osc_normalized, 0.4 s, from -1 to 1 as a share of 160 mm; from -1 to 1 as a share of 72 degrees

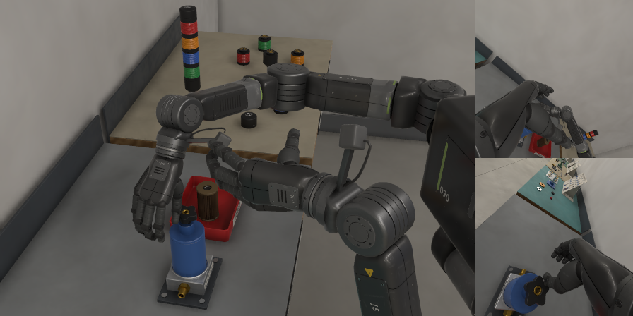R 606 -124 1042, 0 0 -100, 55 84 0, 40, tips 20 28 123, 21 83 126, 4 83 125, -12 83 121, -28 86 110. L 471 67 1341, 1 -100 -6, -100 -1 8, 96, tips 15 12 123, 21 -106 124, 4 -106 125, -13 -107 122, -28 -104 102. Camera 600 727 1775, -13 -81 -57, -99 16 -1

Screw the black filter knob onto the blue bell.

[-0.184, -0.065, 0.000, 0.006, 0.003, 0.096, -0.31, -0.043, -0.076, -0.004, 0.000, 0.000, 0.000, 0.000, 0.000, 0.000, 0.000, 0.000, 0.000, 0.000, 0.000, 0.000, -0.008, -0.027, 0.004, 0.000, 0.000, 0.000, -1.00, 0.000, 0.000, 0.000, 0.000, 0.000, 0.000, 0.000, 0.000, 0.000, 0.000, 0.000, 0.000, 0.000, 0.000, 0.000]
